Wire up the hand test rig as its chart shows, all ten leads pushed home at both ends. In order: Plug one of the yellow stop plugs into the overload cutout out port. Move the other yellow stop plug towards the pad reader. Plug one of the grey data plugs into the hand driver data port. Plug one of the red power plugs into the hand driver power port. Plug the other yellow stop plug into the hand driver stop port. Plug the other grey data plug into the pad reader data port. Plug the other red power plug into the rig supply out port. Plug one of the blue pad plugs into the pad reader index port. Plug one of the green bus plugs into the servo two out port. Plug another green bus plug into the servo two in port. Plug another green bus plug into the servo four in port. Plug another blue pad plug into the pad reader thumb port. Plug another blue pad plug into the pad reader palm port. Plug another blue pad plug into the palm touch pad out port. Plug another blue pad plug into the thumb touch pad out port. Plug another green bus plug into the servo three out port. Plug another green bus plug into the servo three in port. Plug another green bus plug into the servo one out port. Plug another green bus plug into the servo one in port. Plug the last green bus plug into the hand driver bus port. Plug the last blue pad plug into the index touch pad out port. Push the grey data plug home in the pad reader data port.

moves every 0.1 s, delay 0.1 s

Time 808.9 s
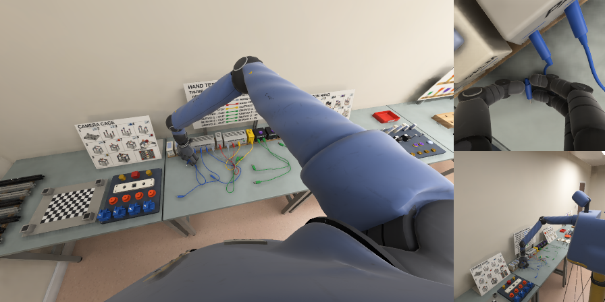C553 R439721397500600500590500457010t500480658i515509660m485516660e523566382 E488552

Ri500495500
Rt500502500i500499500
Rt500505498i500498498m500497499
Rt500508497i500496497m500495498
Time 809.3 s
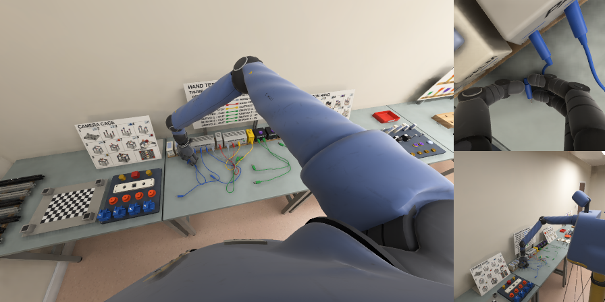C553 R439721397500600500590500457008t500480659i515507660m485516660e523566382 E488552

Rt500509496i500494496m500493497
R500498499i500494497
R500496499
R499496499t500505498i500496498m500496499
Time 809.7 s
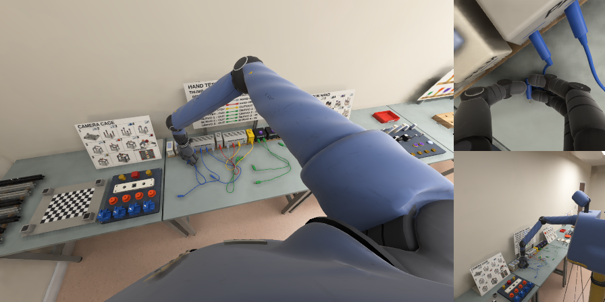C553 R439721397500600500590500457003t500484658i515506659m485514659e523566382 E488552

R499497499
R499497499i500495498
R499497499
R500497499t500506497i500494497m500496498
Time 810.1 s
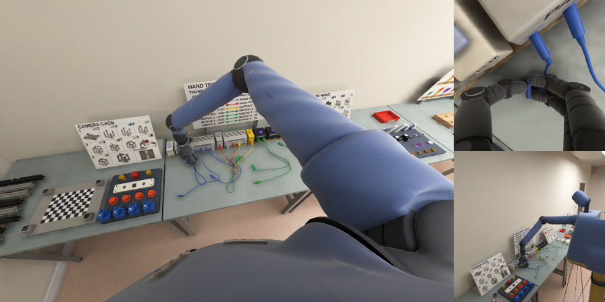C553 R439720397500600500590500457003t500484658i515506660m485513660e523566382 E488552

R500497499
R500496499t500507497i500493497m500495498
R500496499t500508496
R499495499i500492496m500494497
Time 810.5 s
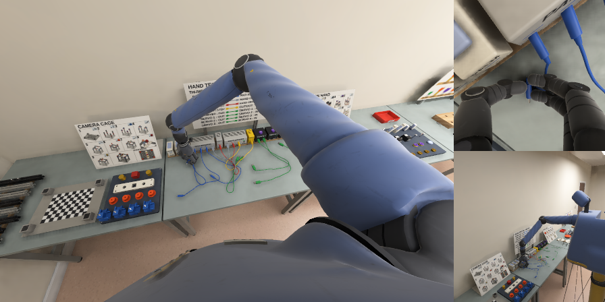C553 R439719397500600500590500457003t500484658i515506660m485513660e524565382 E488552

hold
R499497499
hold
hold
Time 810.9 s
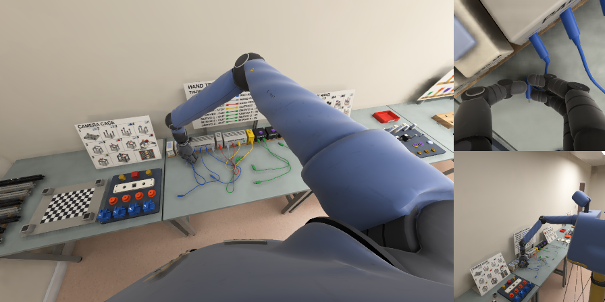C553 R439718397500600500590500457003t500484659i515506661m485513659e524564382 E488552

hold
R500496498t500509495i500491495m500493497
R500492497t500510495
R500486496500503500500
R500484494500506500500i500490495
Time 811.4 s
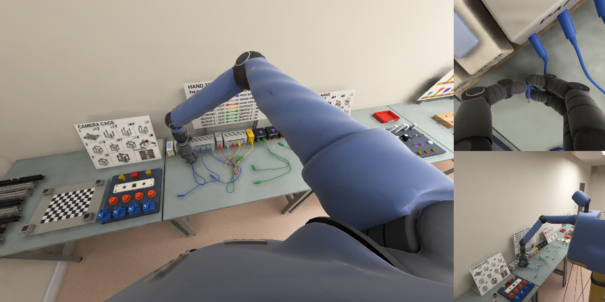C553 R439716396500600500590500456002t500484659i515506661m485512660e524563382 E488552

R500485493500511500500t500511494
R500488493499516499500m500493496
R499490492499518499500m500492496
R499491491500518500500
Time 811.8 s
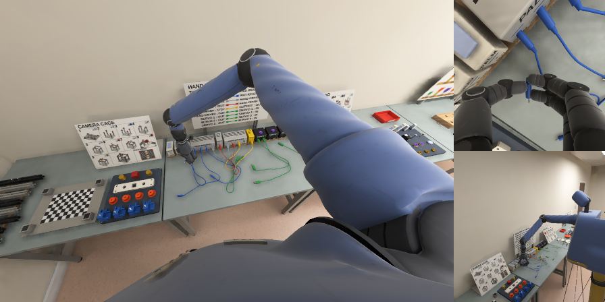C553 R439710394500600500580500440002t500485659i515506661m485512660e528561383 E488552

R499491491500518500500
R500491491500519500500
R500491491500519500500e504503501
R500491492500518500500
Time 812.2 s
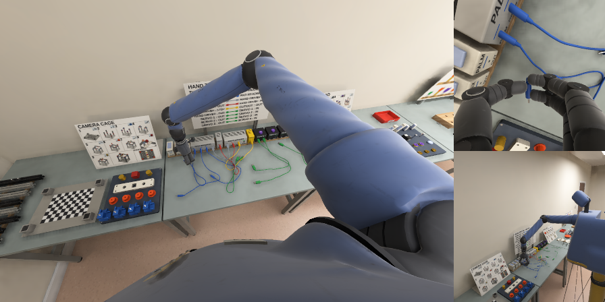C553 R439706390499600500556500417002t500485659i515506661m485512660e532562384 E488552

R499491492499518499500
R500492493499518499500
R499494495500518500500
R500496497500518500500
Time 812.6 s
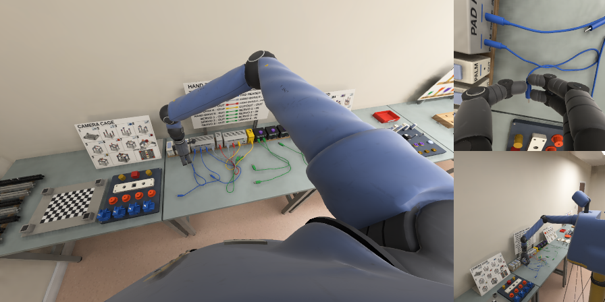C553 R439703387500600500535500406002t500485659i515506661m485512660e534563385 E488552

R499497498500518500500
R498497498500518499500
R498497497500518499500
R498496497500518500500
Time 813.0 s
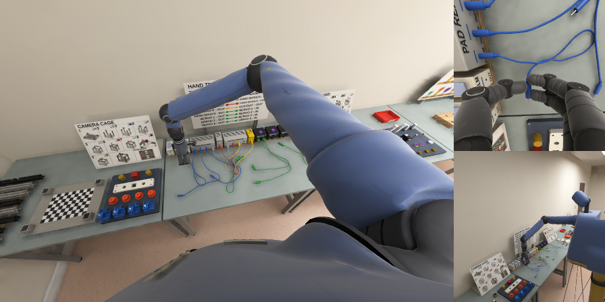C553 R439702387500600499507499400002t500485659i515506661m485512660e535567385 E488552

R499496499500518500500
R499496499500518500500e501505499
R500497498500518500500
R499497498500518500500
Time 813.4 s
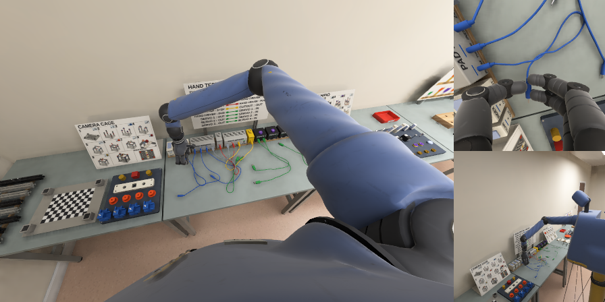C553 R439702387500600499479499402002t500485659i515506661m485512660e537571384 E488552

R499498498500518499500
R499496499501518499500
R499497498501519500500
R498498498500519500500
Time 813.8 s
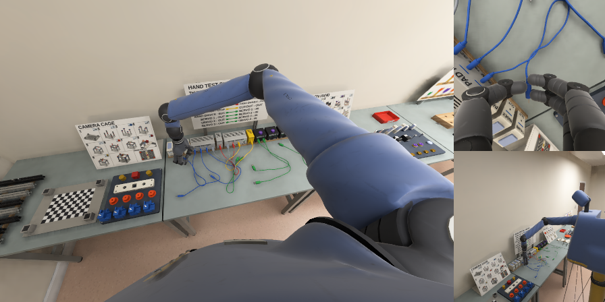C553 R439701386500600500453500412002t500485659i515506661m485512660e538573384 E488552

R498500500500518499500
R498502502501518499500
R497504504501518499500
R497506504501518498500e491505498
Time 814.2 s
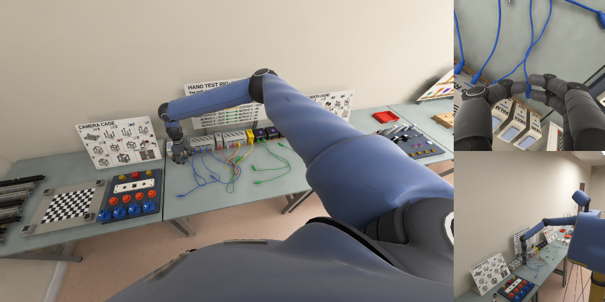C553 R438702387501600500429501429002t500485659i515506661m485512660e538577384 E488552

R498506505501518498500e486494499
R498505506502518498500e487493499
R498504506502518498500
R499505505501518498500
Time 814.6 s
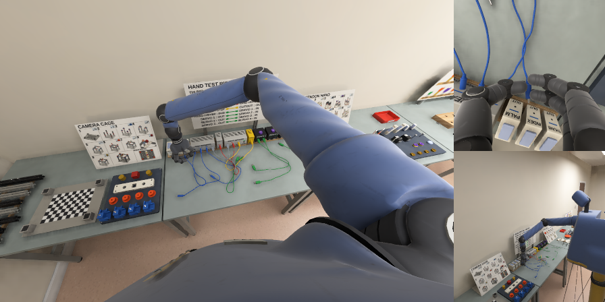C553 R437704390504600501413504451002t500485659i515506661m485512660e534575383 E488552

R499504505501516499500
R499505504501513499500
R499504501501509499500e492501498
R499501501501506499500
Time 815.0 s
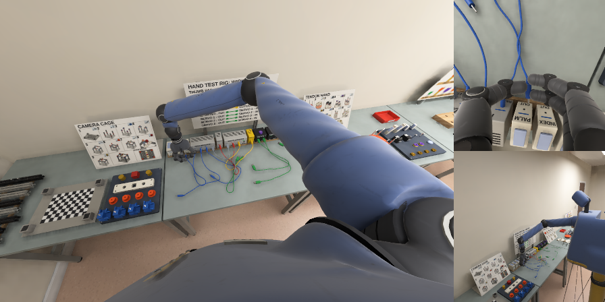C553 R437706392506600501404506473002t500485659i515506661m485512660e532579382 E488552

R499499500e494496499
hold
hold
hold
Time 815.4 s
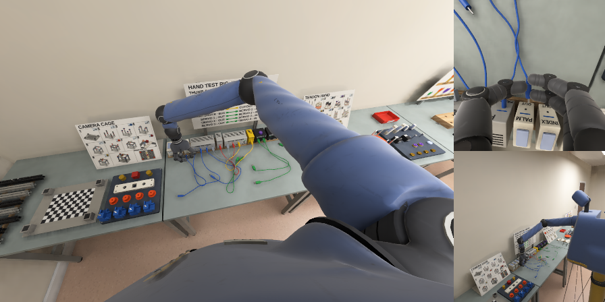C553 R437707393507600501403507476002t500485659i515506661m485512660e530578382 E488552

hold
hold
R499499500
R499500501500501500500
R499502502
